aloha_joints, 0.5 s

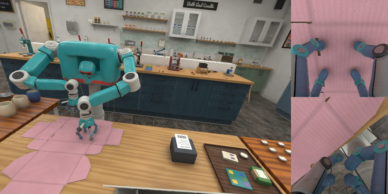R joints 55 23 -82 114 -125 90 99, 265 -46 842, 0 0 -100, -100 -4 0, 6, tips 0 1 123, 19 0 91, 0 19 91, -19 0 91. L joints 66 30 -87 83 -107 69 25, 446 116 815, 0 0 -100, 71 -71 0, 66, tips 0 40 123, 40 0 123, 0 -40 123, -39 0 123. Torso joints 517. Base. Camera 1075 429 1387, -91 2 -41, -2 100 9
[1.161, 0.527, -1.510, 1.456, -1.871, 1.205, 0.428, 0.52, 0.000, 0.040, 0.123, 0.040, 0.000, 0.123, 0.000, -0.040, 0.123, -0.039, 0.000, 0.123, 0.967, 0.399, -1.439, 1.998, -2.183, 1.562, 1.727, 0.04, 0.000, 0.001, 0.123, 0.019, 0.000, 0.091, 0.000, 0.019, 0.091, -0.019, 0.000, 0.091, 0.517, 0.000, 0.000, 0.000]

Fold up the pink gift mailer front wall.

[1.150, 0.541, -1.519, 1.502, -1.891, 1.202, 0.464, 0.52, 0.000, 0.040, 0.123, 0.039, 0.000, 0.124, 0.000, -0.039, 0.124, -0.041, 0.000, 0.123, 1.032, 0.397, -1.511, 2.014, -2.164, 1.526, 1.450, 0.05, 0.000, 0.000, 0.123, 0.019, 0.000, 0.091, 0.000, 0.020, 0.091, -0.019, 0.000, 0.091, 0.517, 0.000, 0.000, 0.000]
